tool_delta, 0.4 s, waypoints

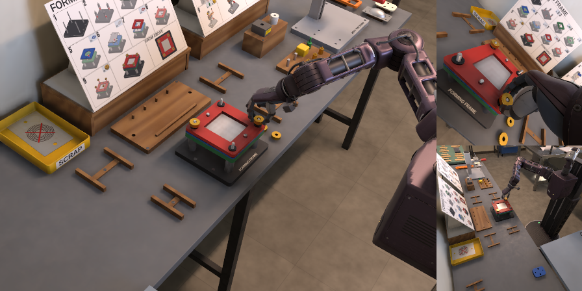R 223 963 1118, 0 100 0, -87 0 50, 20, tips 13 24 104, 21 55 105, 5 57 105, -8 36 47, -18 35 43. Base. Camera 1080, 8 69 72, 99 -11 0

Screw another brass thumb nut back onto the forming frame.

R499500501500499533485t502516495i498491498m500490497r500500500l500500500 B500500500
